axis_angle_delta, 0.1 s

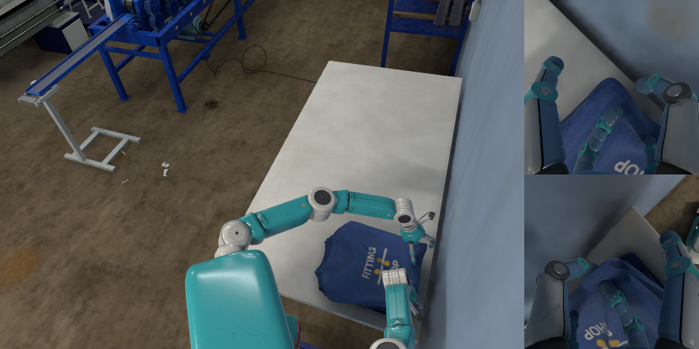R 555 52 102, 33 -2 -94, -74 61 -27, 4, tips 0 -29 119, 75 0 122, 0 -11 107, -76 0 122. L 695 249 106, 35 -16 -92, 73 -57 37, 24, tips 0 45 120, 75 0 121, 0 7 111, -76 0 122. Base. Camera 84 -422 1425, 7 67 -74, 97 -22 -11

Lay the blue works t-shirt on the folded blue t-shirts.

right position: 0.0 0.0 1.1; gripper: 0.2; thumb: 0.0 0.2 -0.1; index: 0.0 0.0 0.0; middle: 0.0 -0.1 0.0; ring: 0.0 0.0 0.0
left position: -0.1 0.1 1.1; gripper: 2.4; thumb: 0.0 -0.1 0.0; index: 0.0 0.0 0.0; middle: 0.0 0.0 0.0; ring: 0.0 0.0 0.0
base: 0.0 0.0 0.0
